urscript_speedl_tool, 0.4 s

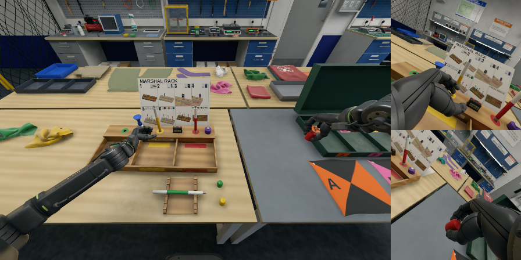R 398 362 333, 0 100 0, -4 0 100, 18, tips 14 24 104, 20 54 105, 5 54 105, -9 36 47, -19 35 43. L -197 471 452, 73 41 54, 58 3 -81, 30, tips 13 -18 105, 18 -60 106, 3 -60 105, -10 -61 102, -23 -62 92. Base. Head 0 45. Camera 639, 0 71 71, 100 0 0

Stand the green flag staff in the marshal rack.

speedl(in_tool([0.000, 0.000, 0.000, 0.00, 0.00, 0.00]), a=5) # right
rq_move(247) # right
set_thumb([0.000, 0.000, 0.000]) # right
set_index([0.000, 0.000, 0.000]) # right
set_middle([0.000, 0.000, 0.000]) # right
set_ring([0.000, 0.000, 0.000]) # right
set_little([0.000, 0.000, 0.000]) # right
speedl(in_tool([-0.015, 0.124, 0.001, -0.26, -0.53, 0.26]), a=5) # left
rq_move(167) # left
set_thumb([0.000, 0.000, 0.000]) # left
set_index([0.000, 0.000, 0.000]) # left
set_middle([0.000, 0.002, 0.000]) # left
set_ring([0.000, 0.000, 0.000]) # left
set_little([0.000, 0.000, 0.000]) # left
set_base([0.000, 0.000, 0.000])
set_head([0.00, 0.00])
